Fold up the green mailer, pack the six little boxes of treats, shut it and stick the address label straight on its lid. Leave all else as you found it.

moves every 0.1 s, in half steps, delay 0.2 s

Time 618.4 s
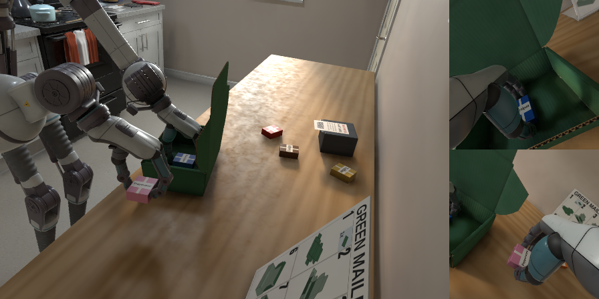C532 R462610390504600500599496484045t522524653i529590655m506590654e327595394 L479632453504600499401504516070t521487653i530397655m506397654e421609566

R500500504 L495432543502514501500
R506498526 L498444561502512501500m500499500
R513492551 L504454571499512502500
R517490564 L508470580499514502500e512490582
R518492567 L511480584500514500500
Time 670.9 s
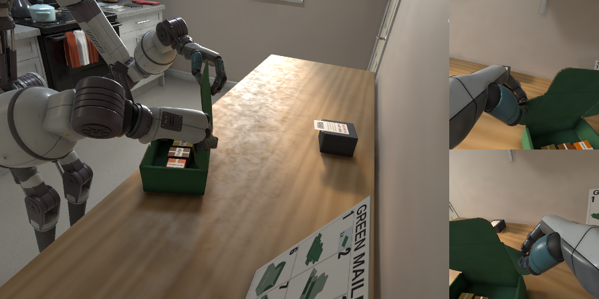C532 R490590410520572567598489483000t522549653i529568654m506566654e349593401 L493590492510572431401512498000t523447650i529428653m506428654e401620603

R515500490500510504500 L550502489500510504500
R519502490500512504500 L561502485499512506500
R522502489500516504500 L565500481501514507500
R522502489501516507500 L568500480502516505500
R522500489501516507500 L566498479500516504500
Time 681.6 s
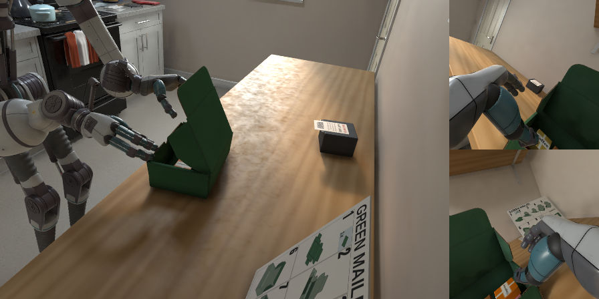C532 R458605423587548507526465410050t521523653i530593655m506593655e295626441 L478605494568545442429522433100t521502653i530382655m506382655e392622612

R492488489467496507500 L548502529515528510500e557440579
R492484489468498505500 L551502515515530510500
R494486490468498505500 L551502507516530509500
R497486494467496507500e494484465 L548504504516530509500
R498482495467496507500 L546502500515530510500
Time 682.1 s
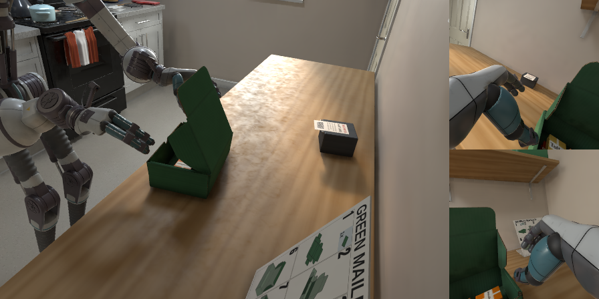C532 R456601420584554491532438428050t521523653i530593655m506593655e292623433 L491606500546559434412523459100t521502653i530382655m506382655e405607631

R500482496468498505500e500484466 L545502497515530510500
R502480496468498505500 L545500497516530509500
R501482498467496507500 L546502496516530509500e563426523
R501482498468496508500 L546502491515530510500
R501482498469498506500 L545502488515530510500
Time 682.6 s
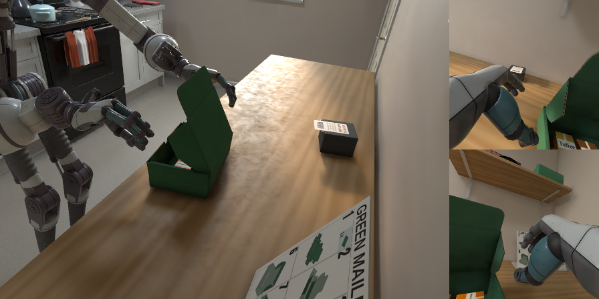C532 R456595418581554476538421451050t521523653i530593655m506593655e292618424 L502607499523571434403519487100t521502653i530382655m506382655e421590639

R503480499468498505500 L544504486515532510500
R503478499467496507500e502476462 L545502484516530509500
R504476497467496507500 L546500479516530509500
R504476497468496505500 L547504476515530510500
R504476497470498504500e508474461 L550506475515530510500
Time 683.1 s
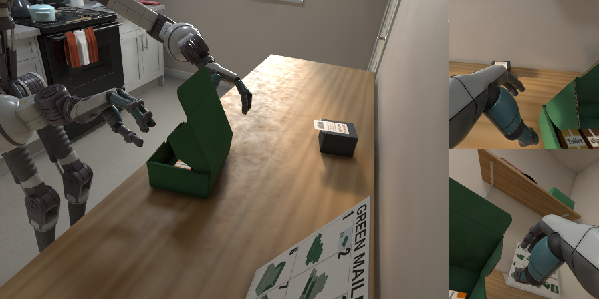C532 R456590417579549463543413475050t521523653i530593655m506593655e293613415 L511608495501580440402512514100t521502653i530382655m506382655e436573636

R503482499482498504500 L555504471516530509500
L558504466514528508500
R500500500 L562510459509518505500e547474428
L562514454504508502500
L553518445
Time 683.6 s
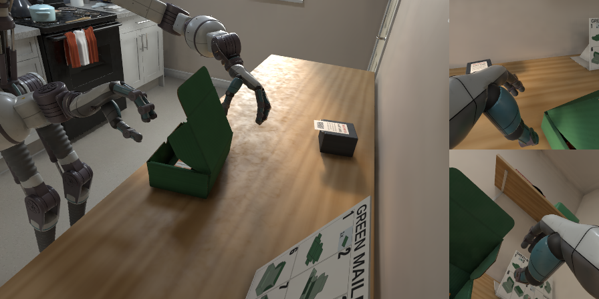C532 R457586417578546458545412488050t521523653i530593655m506593655e294609409 L525611487481586453408501538100t521502653i530382655m506382655e450563622

L540520435
L524522427501498498500
L513522423
L500526420
L492526423e505510432
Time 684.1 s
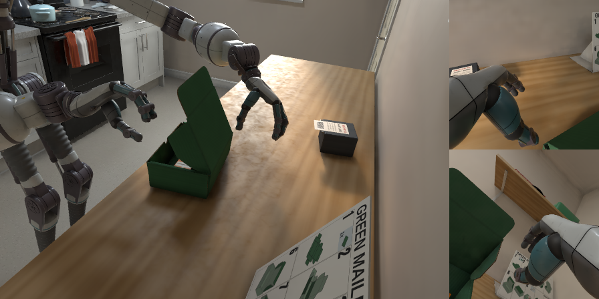C532 R457586417578546458545412488050t521523653i530593655m506593655e294609409 L535617468480586453408500539100t521502653i530382655m506382655e455565600

L482524429
L476520439
L476520453
L482516463
L489508478
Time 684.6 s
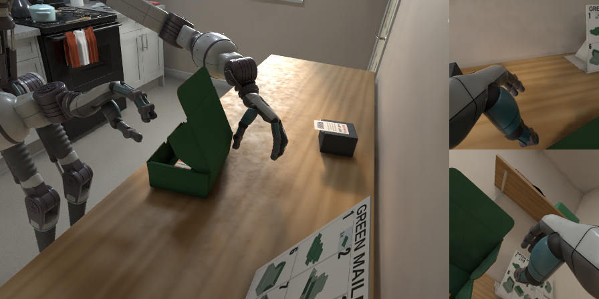C532 R457587417578546458545412488050t521523653i530593655m506593655e294609409 L530622453480586454408500539100t521502653i530382655m506382655e455569586

L495504493
hold
hold
R521478495501500507500 L497502501
R542456494503500515500 L494504499
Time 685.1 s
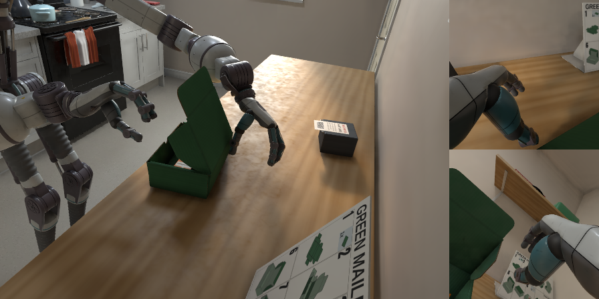C532 R457586417578546458545412488050t521523653i530593655m506593655e294609409 L529623450481586453408501539100t521502653i530382655m506382655e455570584

R557442497505500523500 L495506497
R559444505509500530500 L492508498
R556448522510500531500e615452456 L492504498
R551458544509498530500 L494502499
R543474563507498529500 L496502500
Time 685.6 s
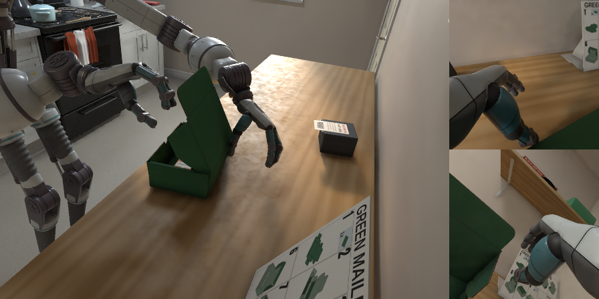C532 R470574418567563461562424483050t521523653i530593655m506593655e319599397 L527624449481586453408501539100t521502653i530382655m506382655e455570584

R537486573506500526500
R533492577506500519500e595502531 Lt501501500
R529494575 Lt501502500
R526496574501500503500
R520500572
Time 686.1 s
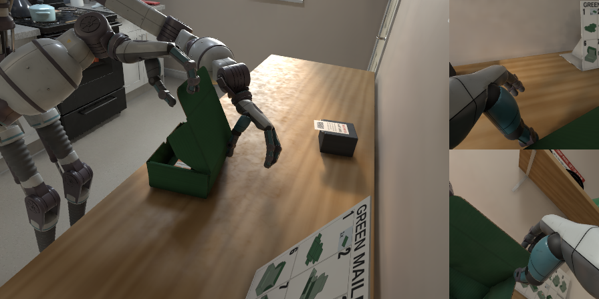C532 R480571437553577464576438480050t521523653i530593655m506593655e345597403 L527625449481586453408500539100t521502653i530382655m506382655e454571584

R516500566e543510538
R513500555
R508500543
R504500534
R503500520
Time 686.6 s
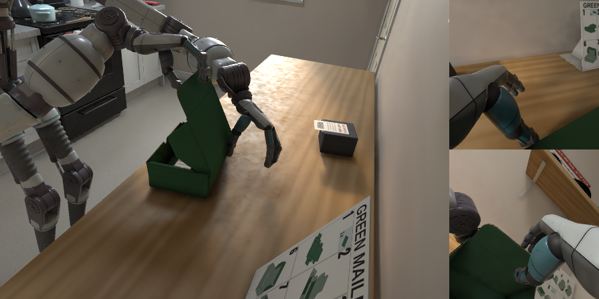C532 R484571453553577464576438480050t521523653i530593655m506593655e356601414 L527624449481586453408501539100t522502653i530382655m506382655e454571584

hold
hold
hold
Rt500504500i500496500m500496500
Rt500505500i500495500m500495500 Lt500501500
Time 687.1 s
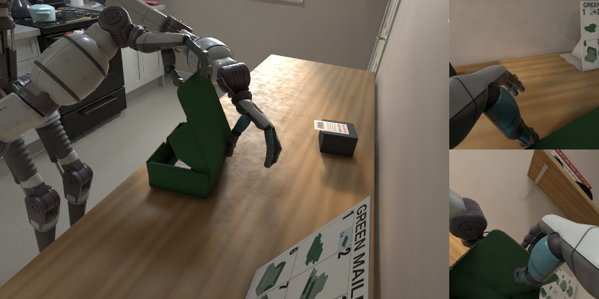C532 R484571455553577464576438480050t521523653i530593655m506593655e358602415 L527625449481586453408500539100t521502653i530382655m506382655e454571584

Rt500505500i500495500m500495500
Rt500504500i500495500m500495500
Rt500504500i500495500m500495500
Rt500504500i500494500m500495500
Rt500505500i500494500m500495500
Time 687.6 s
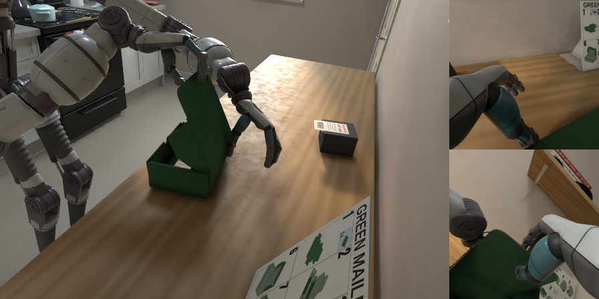C532 R484571455553577464576438480036t522529653i530585655m506585655e357602415 L527624449481586453408501539100t521503653i530382655m506382655e454571584

Rt500505500i500494500m500495500
Rt500505500i500494500m500495500
Rt500505500i500494500m500494500
Rt500505500i500494500m500494500
Rt500505500i500494500m500494500
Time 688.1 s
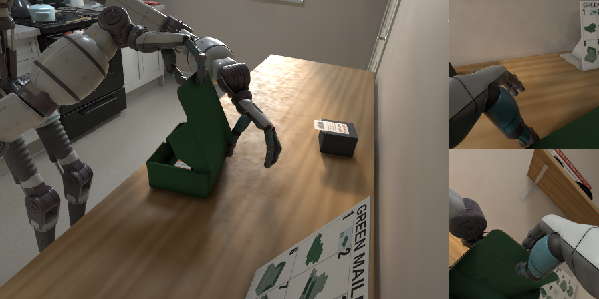C532 R484571455553577464576438480019t522536653i530576655m506577655e357602415 L527624449481586453408501539100t521503653i530382655m506382655e454571584

Rt500505500i500494500m500494500
Rt500505500i500494500m500494500 Lt500499500
Rt499505500i500494500m500499500 Lt500499500
Rt499505499i500499499m500501499
R496504500498500495500t500506500
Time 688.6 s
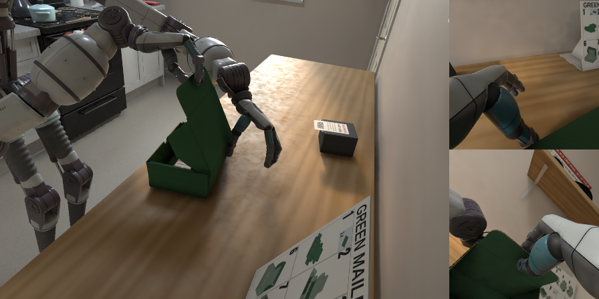C532 R484571455553577464576438480004t522544654i530567656m506569655e358602415 L526625449481586453408501539100t521502653i530382655m506382655e454571584

R486510501497498485500t500503500 Lt500501500
R477514504495498479500t500502499i500494499m500498500
R477516505493500476500t500504498i500489498m500496499
R479518505494500474500t501508496i500488496m500495498e445524500
R479520505493500476500t501510497i499491497
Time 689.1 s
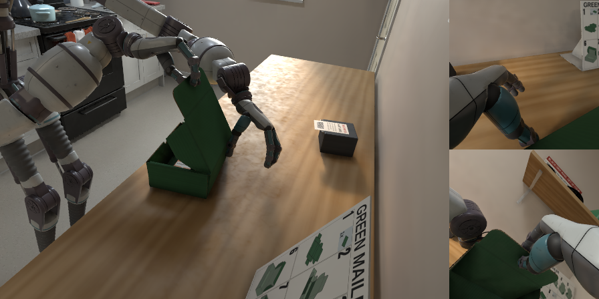C532 R481573456563568462567428483001t521547653i530566655m506569654e348606415 L526624449481586453408501539100t521503653i530382655m506382655e454571585

R482522504493500476500t501511497m500497499
R485524503493500476500
R485526503495500477500i500491497
R487528502495500477500t501509497
R491530500494500478500
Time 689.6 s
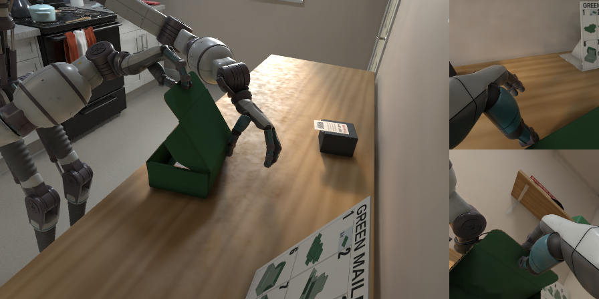C532 R476577457577548459548413487000t521548653i530566655m505569654e335612417 L526624449481586453408501539100t521502653i530382655m506382655e454571585

R494532499494500478500e464512508
R496534500494500478500
R497534501494500478500
R502530501495500484500
Lt500503499
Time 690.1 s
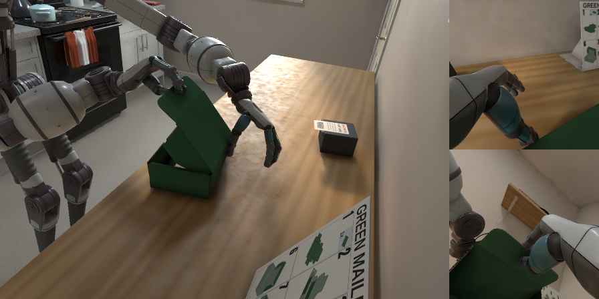C532 R472582458585530457529405492000t520550652i530567656m505570655e325616420 L526624449481586453408500539098t521500654i530382655m506382655e454571584

R511514497
Lt501504499
Lt501506499
R509512496498498495500
R507512492494496481500 Lt501506499
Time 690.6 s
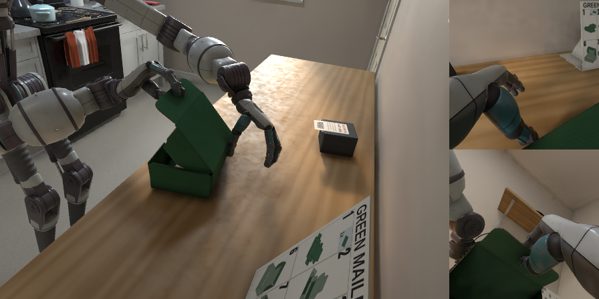C532 R472582458586528456527404493000t520550652i530567656m505570655e324616420 L527624449481586453408500539097t521499654i530382655m506382655e455571584

R506512489492496473500 Lt501507499
R509510491492498468500
R513510493492500468500 Lt501507499
R511510497491500467500
R510512499491500467500 Lt501506499
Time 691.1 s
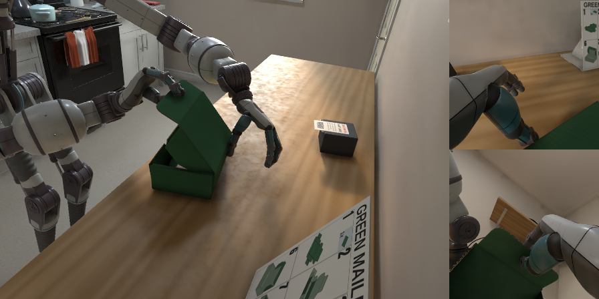C532 R473583457590505457505400498000t520549652i530567656m505570655e324616420 L527624449481586454408500539099t521502653i530382655m506382655e455571584

R511512497492500468500
R508508498495500477500
hold
R503502499497500496500 Lt501504499
hold
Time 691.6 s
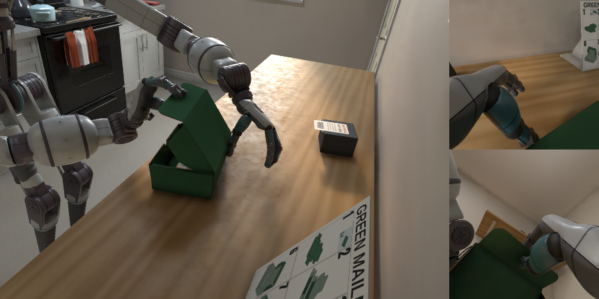C532 R475584456589484458484401504000t520549652i530567656m505569655e330616421 L527624449481586453408500539101t521504653i530382655m506382655e455571584

hold
Lt501503499
R504504502499500497500
R504512502498500495500
R502518501498500492500 Lt502503499
R504522500498500492500
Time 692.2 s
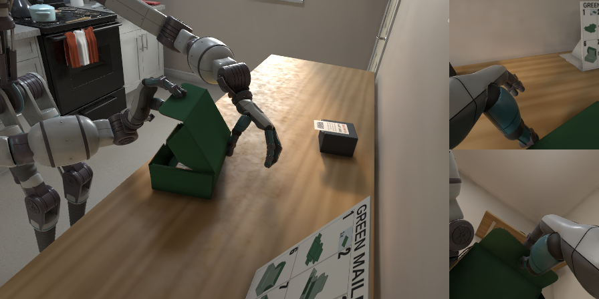C532 R474584456589482458482402504000t520549652i530567656m505569655e331616422 L527624449481586453408501539101t521503653i530382655m506382655e455571584

R504520500498500495500
R505520498
R508520498
R508522498
R508522498 Lt501505500
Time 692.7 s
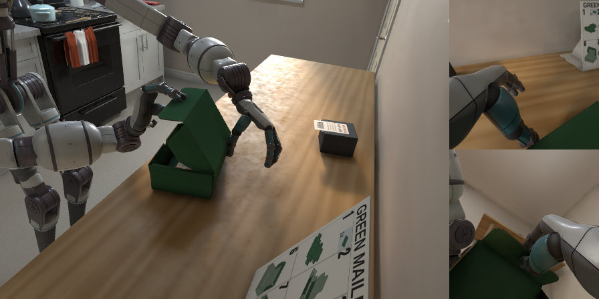C532 R474588456588477458478403505000t520550652i530567656m505569654e332616423 L527624449481586453408501539099t522501653i530382655m506382655e454571584

R508520498 Lt501506500
R508516498
R507510499
Rt502509497m501499499 Lt501503499
hold
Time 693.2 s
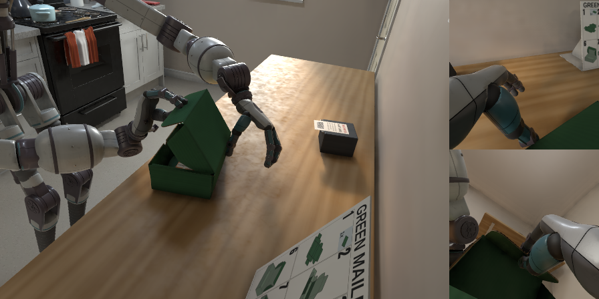C532 R475591456588477458477403505000t521548653i530568656m505568654e333617424 L527624449481586453408501539102t521504653i530382655m506382655e454571584

Lt501502499
Rt500496500i500503500m499500500
Rt499490502i499503501
Rt501490502i499507501
Rt500490502i499507502
Rt499491501i499507501 Lt501503500
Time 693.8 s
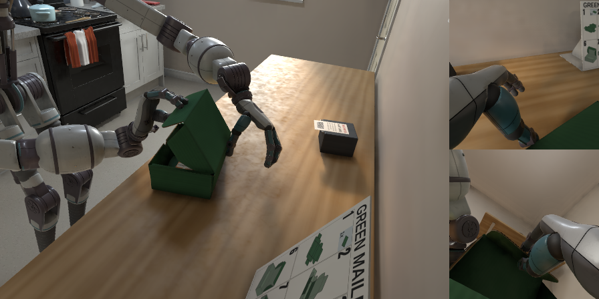C532 R476592456588478458478403506011t521540654i530573657m505570654e333617424 L527624449481586453408500539100t521503653i530382655m506382655e455571584

Rt498492500i500507501
Rt498493500i500507501
Rt498493500i501507501 Lt501502500
Rt498492500i501507501
Rt499493499i501507500 Lt501501500
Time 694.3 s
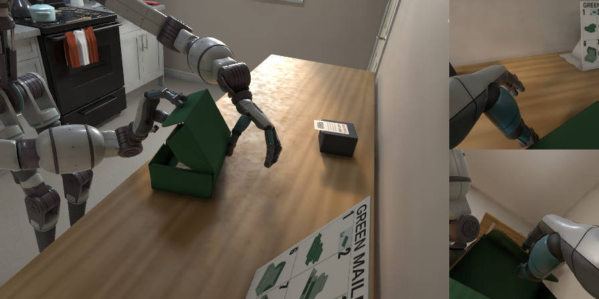C532 R476592456588478458478403506029t519528655i529586659m505571655e333617424 L527624449481586453408501539101t521504653i530382655m506382655e454571585

Rt499494499i500507500m501497499
Rt499493499
Rt499492499i500506500 Lt502500500
R500504500503500506500t499492499i500506500
R497504501506500519500 Lt502500499
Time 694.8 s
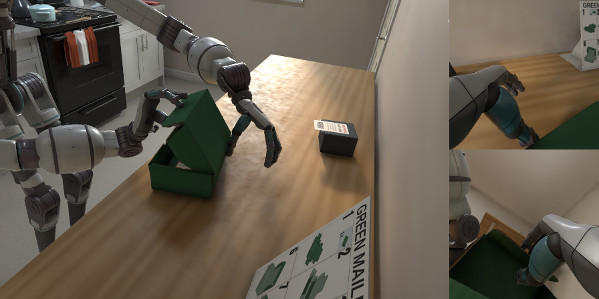C532 R476592456588478458478403506043t517517654i530590660m506571655e333617424 L527624449481586453408501539101t521503653i530382655m506382655e454571585

R496506500507500529500i501506500m500497499
R493506501506498531500i501506500
R491508500506498531500t500501500i501506500e465498485 Lt500502500
R493510501506498531500t500501500i500507500 Lt500503500
R494510499507498529500i500507500 Lt500504500
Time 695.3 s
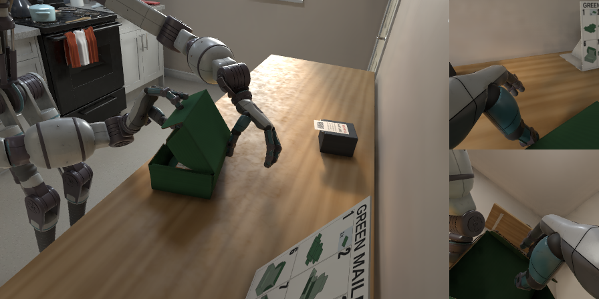C532 R474593457591500458500400501051t516512653i530596660m505572655e325617422 L526624449481586453408501539098t522500653i530382655m506382655e454571584

R494510499505500528500i500507500m500497499
R496510500505500528500i500507499 Lt500503499
R496510500505498528500i500507499
R494512499506498526500i500507499 Lt499503499
R494510499506498526500i500503500
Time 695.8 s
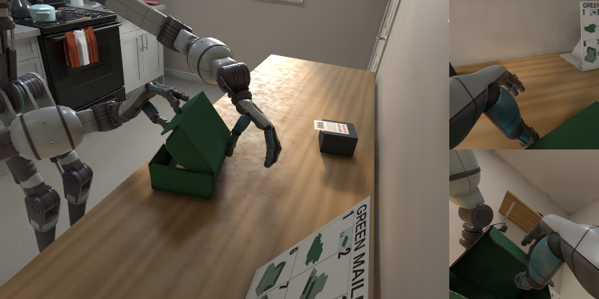C532 R472596457588525459525403496056t516513653i531607659m505572655e318618421 L526624449481586453408501539099t522501653i530382655m506382655e455571584

R496512500504500525500
R496512500505500523500i500501500e500492488 Lt499504500
R495514502505498523500i501505499
R496514500505498523500i501506499
R497514501504498518500i500506499
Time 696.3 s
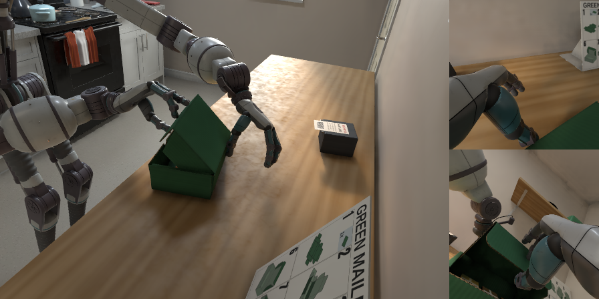C532 R470599457581544461545411493058t516513653i531611658m505571655e317616419 L527624449481586453408501539101t521503653i530382655m506382655e454571584

R502508501501500510500
Ri500501500 Lt501502499
hold
hold
R502506501502500508500i500499500
